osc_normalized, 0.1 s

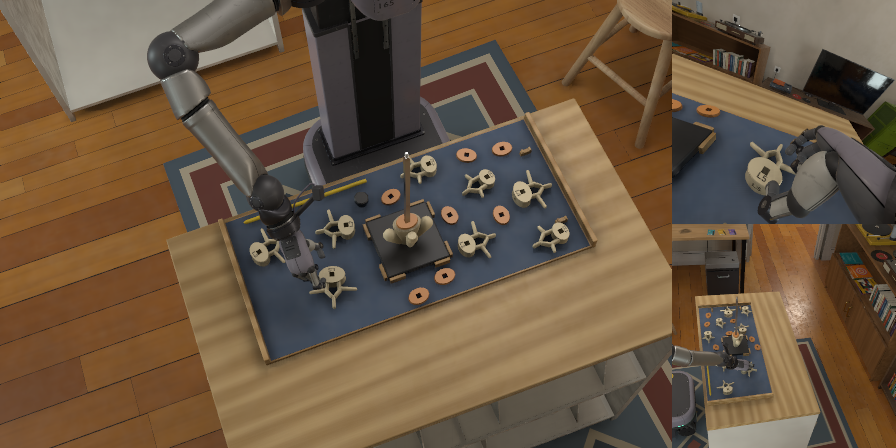R 491 -295 845, 12 44 -89, 96 -27 0, 25, tips 13 13 91, 13 65 91, 5 36 62, -9 34 55. Base. Camera 1181 -386 2475, -43 8 -90, 33 94 -7

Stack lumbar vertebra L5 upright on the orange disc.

[0.005, 0.017, -0.045, 0.000, 0.000, 0.000, 0.38, 0.000, 0.000, 0.000, 0.000, 0.000, 0.000, 0.000, 0.000, 0.000, 0.000, 0.000, 0.000, 0.000, 0.000, 0.000]
